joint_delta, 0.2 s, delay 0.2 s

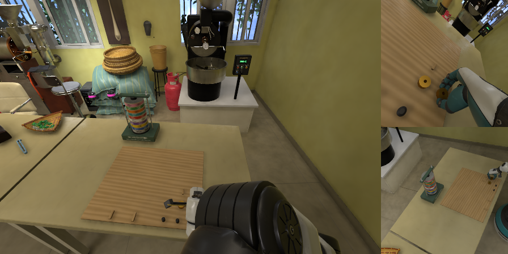R joints -43 22 121 -22 -72 89, 180 -395 23, 0 0 -100, 39 -92 0, 24, tips 15 25 125, 24 63 125, 6 64 125, -10 40 65, -21 39 58. Torso joints 453. Base. Head -62 38. Camera 28 -80 748, 37 -69 -62, -88 -47 0

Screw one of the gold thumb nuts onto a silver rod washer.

R491521528512476507484t501518495i499491497m500492497r500500496l501500497 B500500500 E501500
